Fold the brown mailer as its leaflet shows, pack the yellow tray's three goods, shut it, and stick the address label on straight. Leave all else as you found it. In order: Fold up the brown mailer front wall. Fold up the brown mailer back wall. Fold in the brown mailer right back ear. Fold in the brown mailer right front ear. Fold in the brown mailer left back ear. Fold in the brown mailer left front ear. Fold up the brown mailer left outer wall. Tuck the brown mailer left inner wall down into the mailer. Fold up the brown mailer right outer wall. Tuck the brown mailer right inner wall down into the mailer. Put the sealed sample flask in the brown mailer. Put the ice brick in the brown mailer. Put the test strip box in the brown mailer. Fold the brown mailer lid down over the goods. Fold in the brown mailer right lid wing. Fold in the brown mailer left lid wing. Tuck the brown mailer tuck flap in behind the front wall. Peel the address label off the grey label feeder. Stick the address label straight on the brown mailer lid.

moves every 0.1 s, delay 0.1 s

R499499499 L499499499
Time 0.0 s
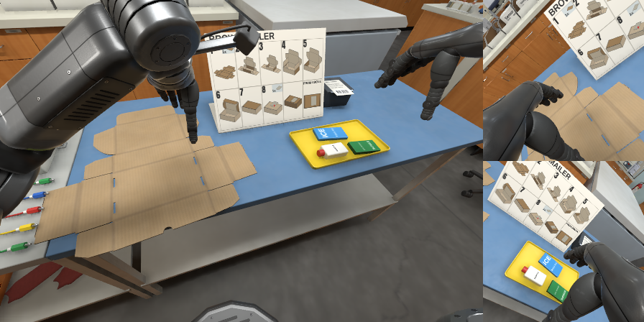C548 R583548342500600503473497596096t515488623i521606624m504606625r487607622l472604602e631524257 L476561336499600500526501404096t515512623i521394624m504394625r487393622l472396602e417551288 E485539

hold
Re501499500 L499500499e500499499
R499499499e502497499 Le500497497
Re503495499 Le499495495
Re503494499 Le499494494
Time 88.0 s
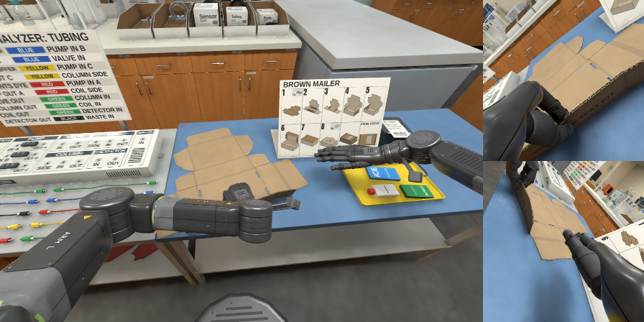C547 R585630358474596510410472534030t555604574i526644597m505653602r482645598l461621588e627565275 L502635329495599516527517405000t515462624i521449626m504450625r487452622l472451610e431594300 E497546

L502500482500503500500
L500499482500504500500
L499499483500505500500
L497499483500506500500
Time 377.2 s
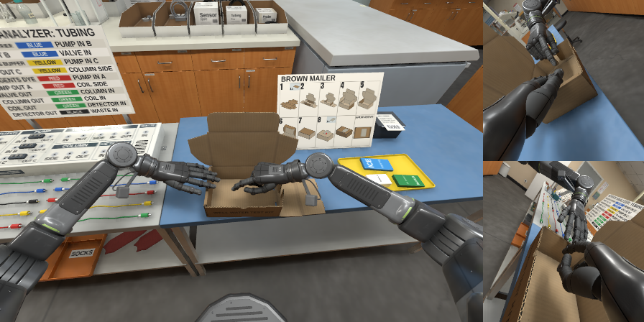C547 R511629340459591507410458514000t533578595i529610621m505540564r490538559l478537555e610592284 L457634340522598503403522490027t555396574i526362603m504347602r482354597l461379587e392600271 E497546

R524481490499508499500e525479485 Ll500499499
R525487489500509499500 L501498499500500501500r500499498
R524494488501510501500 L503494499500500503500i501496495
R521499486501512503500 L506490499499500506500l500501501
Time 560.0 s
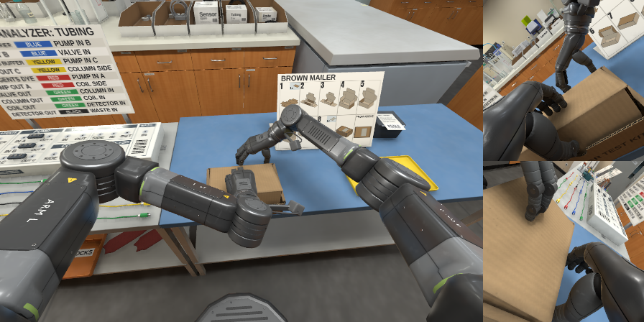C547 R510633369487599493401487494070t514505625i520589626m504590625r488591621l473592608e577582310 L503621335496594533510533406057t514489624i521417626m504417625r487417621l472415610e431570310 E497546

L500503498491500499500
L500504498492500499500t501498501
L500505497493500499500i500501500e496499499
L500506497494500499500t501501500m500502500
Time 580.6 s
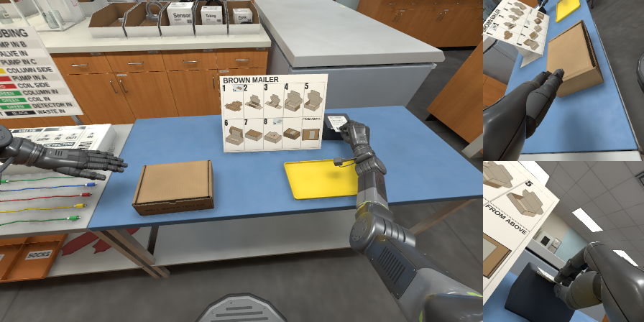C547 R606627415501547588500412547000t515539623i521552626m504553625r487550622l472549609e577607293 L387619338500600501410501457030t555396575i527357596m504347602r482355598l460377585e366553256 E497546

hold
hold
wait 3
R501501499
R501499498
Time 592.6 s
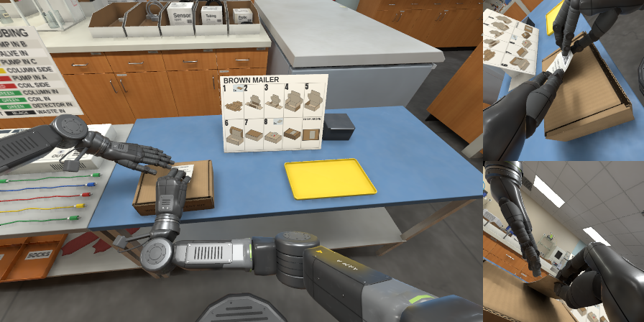C547 R450617341498547588498412547000t516540623i522549625m504552624r488551621l472549609e532613285 L420626351501600500404501471030t555396575i527357596m504347602r482355598l460377585e377557276 E497546

hold
R501499499t502511497m500496498
hold
hold
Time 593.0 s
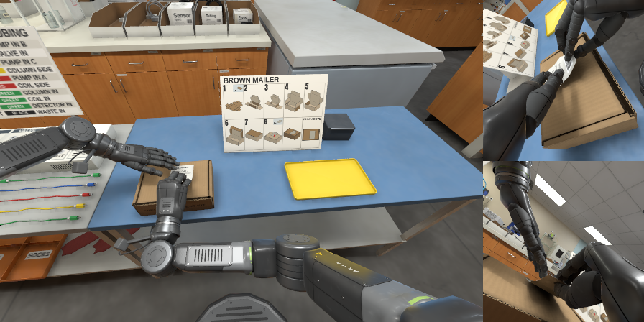C547 R450619341498548588498412548000t516540624i522549625m504551624r488551621l472549609e532613284 L422627351501600500404501471030t555396575i527357596m504347602r482355598l460377585e377557276 E497546

L504502500
L508506501
L509508501
L506507501e503500504
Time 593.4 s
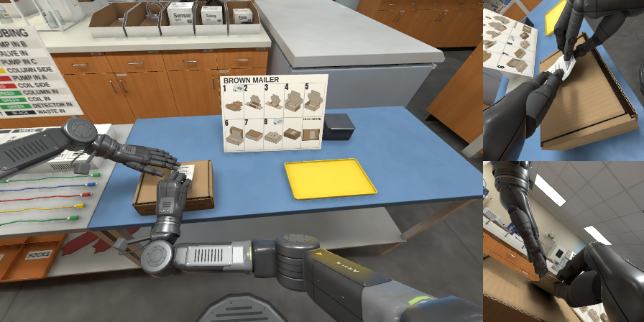C547 R450619341498548588498412548000t516540624i522549625m504551624r488551621l472549609e532613284 L423629351501600500404501471030t555396575i527357596m504347602r482355598l460377585e377558277 E497546

L504506500
L503505500
L502504499
L501503499
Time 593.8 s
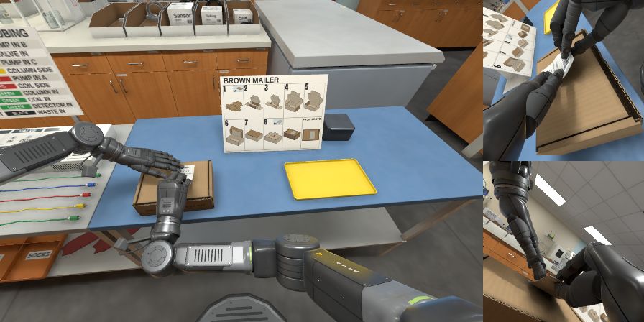C547 R450619341498548588498412548000t516540624i522549625m504551624r488551621l472549609e532613284 L425632352501600500404501471030t555396575i527357596m504346602r482355598l460377585e378559279 E497546

Lm500500499
hold
L501500499m500501501
hold
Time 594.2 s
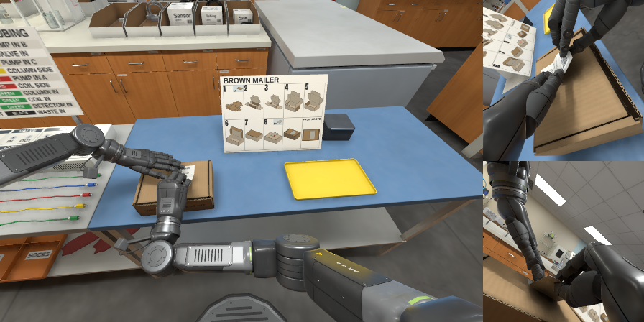C547 R450619341498548588498412548000t516540624i522549625m504551624r488551621l472549609e532613284 L425633352501600500404502471030t555396575i527357596m505345600r482355598l460377585e378559279 E497546

Lm499501502
Lm499502503
L501499499500500501500m499503503
L501500499m499502503
L501502499m500502503
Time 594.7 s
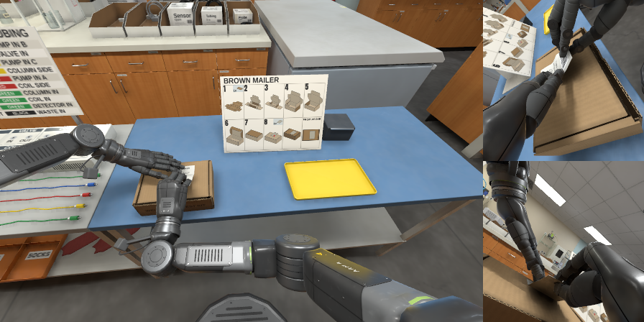C547 R450619341498548588498412548000t516540624i522549625m504551624r488551621l472549609e532613284 L425633352501600501404502471030t555396575i527357596m504346601r482355598l460377585e378559279 E497546

Lm500503503
Lm500505505
Lm499505504
hold
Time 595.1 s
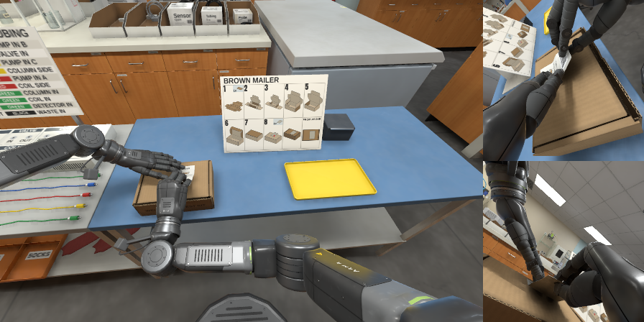C547 R450619341498548588498412548000t516540624i522549625m504551624r488551621l472549609e532613284 L425633352502600501404502471030t555396575i527357596m504345600r482355598l460377585e378559279 E497546

Lm499504504
Rt501506498i499496498m500498499
Rt501500500i500499500m500499500
Rt500499500i500501500m500501500r500501500l500501500 Lm500504505
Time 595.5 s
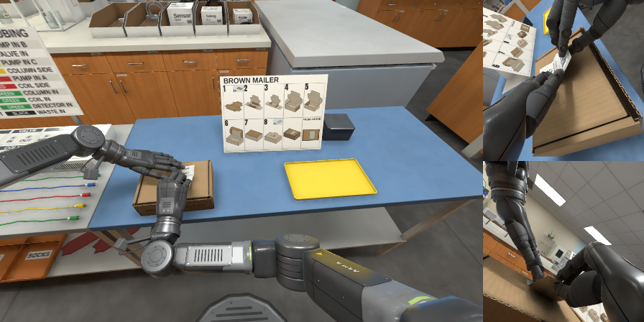C547 R450619341498548588498412548000t516539624i521550625m504552625r488551621l472549609e531613284 L425633351502600501404502471030t555396575i527357596m504345599r482355598l460377585e378559279 E497546

Rt500498500i500502500m500502500r500502500l500502500
Rt500498500i500503501m500503500r500503500l500503500 Lm500505506
Rt500497500i500503500m500503500r500504500l500504500
Rt500491500i500511500m500509500r500509500l500511500 Lm500505507
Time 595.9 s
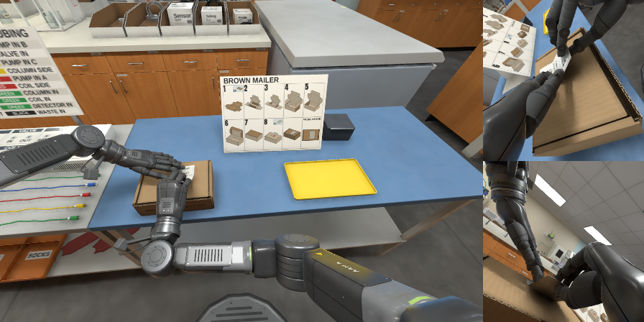C547 R450619341498548588498412548002t515537624i522553626m504554625r488554621l473552609e531613284 L425633352502600501404502471030t555396575i527357596m504345600r482355598l460377585e378559279 E497546

Rt500488500i500513500m500510501r500509501l499513500 Lm500505507
Rt500488500i500511500r499509501l500509500 Lm500506507
Rt500491500l500507500 Lm500507508
Rt500495499 Lm499508508
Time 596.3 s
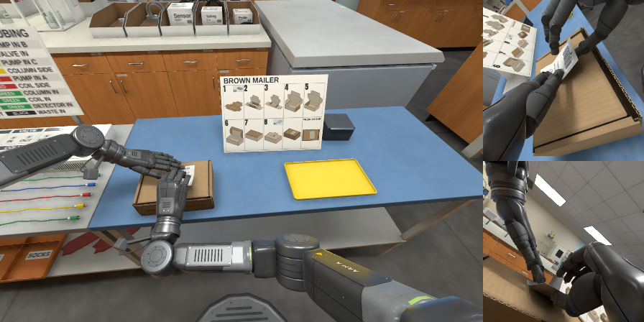C547 R450619341498548588498412548026t515524624i522565626m504564625r487564622l472565609e531613285 L425633352502600501404502471030t555396575i527357596m505346601r482355598l460377585e378559279 E497546

Rm500501500r500501500 Lm499506507
Rt500500499 Lm499507507
Rt500502500 Lm499506506
Rt500503501 Lm499508507
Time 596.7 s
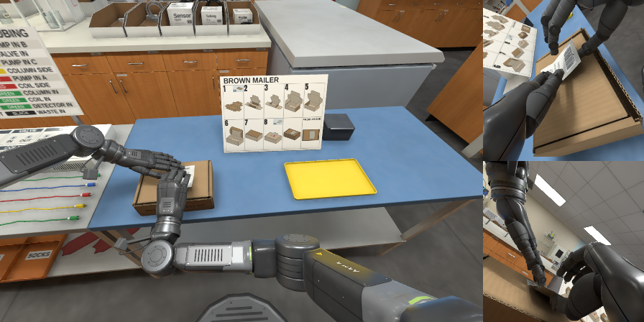C547 R450619341498548588498412548029t515521623i522565626m504565625r487565622l473567609e531613284 L425633352503600501404503471030t555396575i527357596m504346602r482355598l460377585e378560278 E497546

Rt500504501 Lm499505505
R501499498t500504501 Lm500506506
R501498496e499499502
R502498492t499503500e499500501 Lm500506506
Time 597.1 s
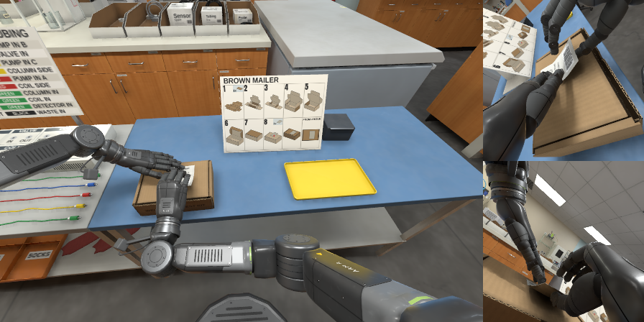C547 R450619340498548588498412548025t515526625i522565626m504565625r487565622l473567609e531613285 L425633352502600501404503471030t555396575i527357596m504346601r482355598l460377585e378560279 E497546

R502497488
R502497484
R503497481 Lm496506507
R503498478
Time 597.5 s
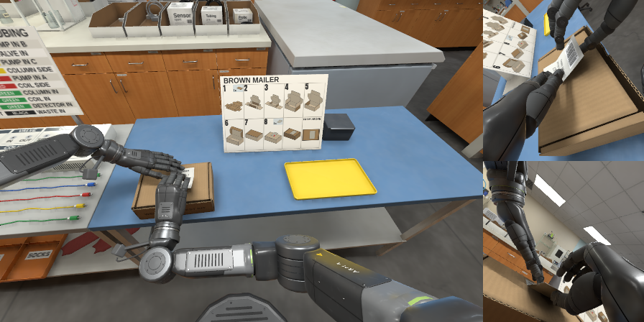C547 R451618336498547588498412547024t515527625i522565626m504565625r487565622l473567609e532614284 L425633351503600501404503472029t555396575i527357596m508347602r482355598l460377585e378559278 E497546

R503500477t500502499 Lm495506507
R503503479t500501499 Lm494506506
R503505482
R502505486t500499500e498503495 Lm495505505
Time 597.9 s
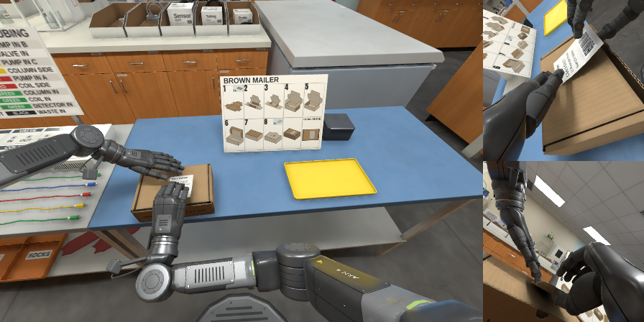C547 R452619328498547588498412547022t515529624i522565626m504565625r487565622l473567609e532616281 L425633351503600501404503472029t555396575i527357596m506347603r482355598l460377585e378560279 E497546

Re498500499 Lm495505505
Rt500499500
R501500501t500499500 Lm495505505
hold
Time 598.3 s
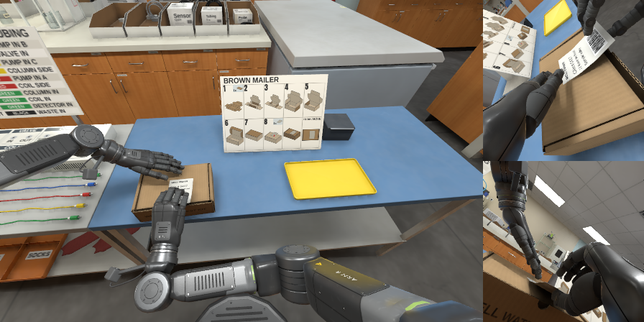C547 R452620326498547588498412547023t515528624i522565626m504565625r487565622l473567609e532617280 L425633351502600501404503472029t555396575i527357596m503347602r482355598l460377585e378560279 E497546

hold
hold
hold
R501500501t501499501 Lm497505505
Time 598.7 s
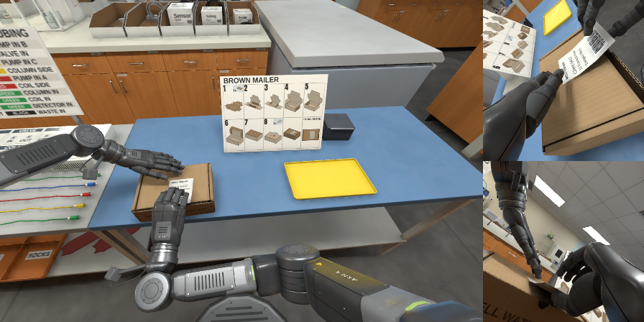C547 R452620326498548588498412547023t515527624i522565626m504565625r487565622l473567609e532617280 L425633351502600501404503472029t555396575i527357596m503347602r482355598l460377585e378560279 E497546

hold
Lm498505506
hold
Lm498505506
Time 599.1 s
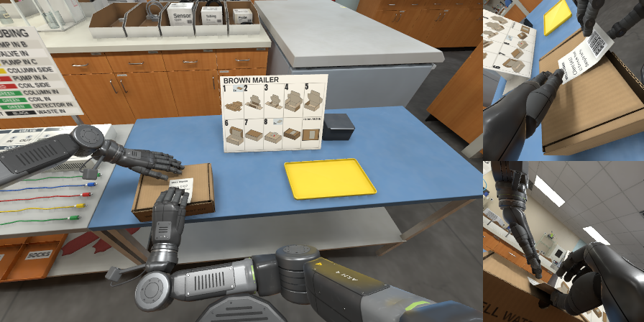C547 R452620326498548588498412548024t515526625i522565626m504565625r487565622l473567609e533617280 L425633351502600501404503472029t555396575i527357596m504347602r482355598l460377585e378560279 E497546

R501498500 L500501501
R501495500 L499496501m498504505
R501491501t500501500e499502497 L496490500m498504504
R502486502t500501499 L491489500500502500500m498505506
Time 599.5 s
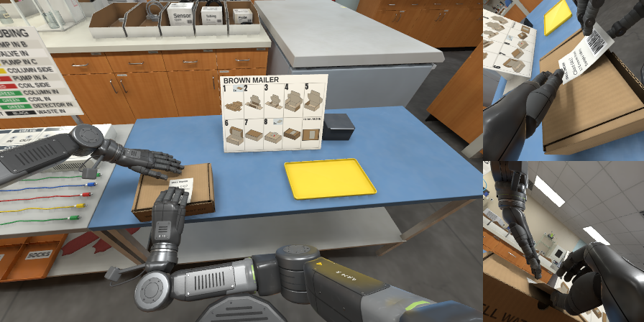C547 R452619326498548588498412548024t515526625i522565626m504565625r487565622l473567609e533617280 L424631351502600501404502471028t555396575i527357596m503349605r482355598l460377585e378559278 E497546

R502482501e499502497 L488491498500504498500m500502502
R501479501e498499500 L485494496501505497500m502496495
R500479502501500500500 L484495495501505497500m502495494
R499479504 L483496495501505496500
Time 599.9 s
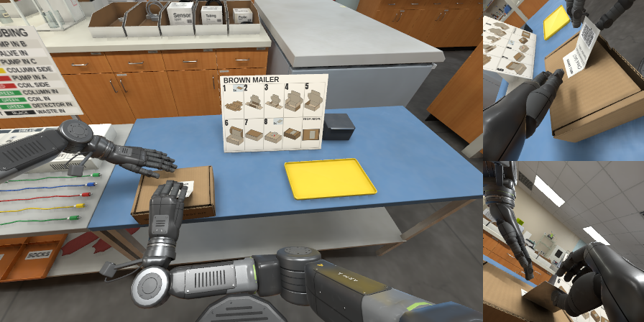C547 R452612327498547588498412547024t515527624i522565626m504565625r487565622l473567609e533617279 L419629350505600502403506477028t555396575i527357596m504349604r482355598l460377585e377559276 E497546

R499480505501499501500 L483496496501505496500
R500482507501499501500 L483497496500505496500
R502483510502499500500e500490514 L484497496500505497500
R503485513t499502500e501489517 L485497496501505497500
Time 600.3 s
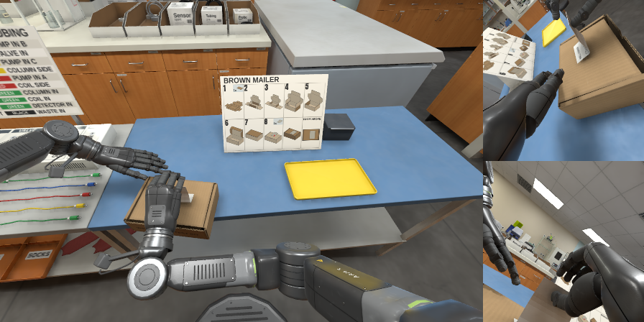C547 R452605330497546589498411546024t515527624i522565626m504565625r487565622l473567609e532615283 L412628349511599502402511484029t555396575i527357596m504347603r482355598l460377585e376561275 E497546

R503487516501499500500 L485498497501505497500
R503490517 L490499497
R502492518501499501500 L496499498500502499500
R501496518 L501498499
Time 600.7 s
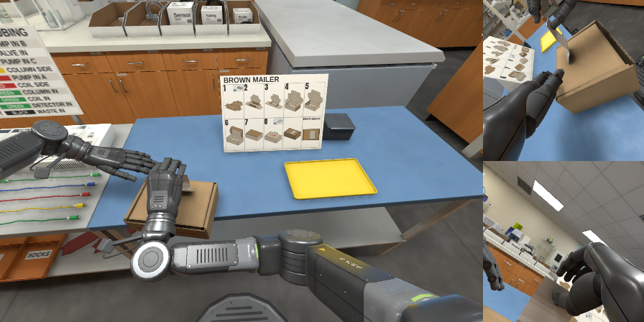C547 R452601336496545589498411545022t514528624i522565626m504565625r487565622l473567609e533612287 L408628348514599502402515489029t555396575i527357596m504347603r482355598l460377585e376562275 E497546

R500500517501500500500t500499501e499490511 L502498500500500500500
R499502514e498490510
R499502510
R500501505t501500500
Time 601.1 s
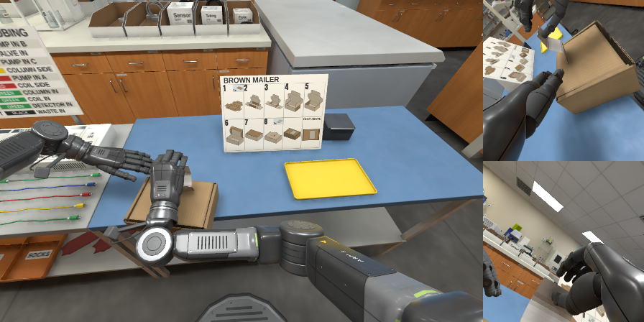C547 R452602343496545589498410545023t514527625i522565626m504565625r487565622l473567609e533609290 L408628348515599502402515489029t555396575i527357596m504347603r482355598l460377585e376562275 E497546

Rt501500500
Rt501499500
hold
hold
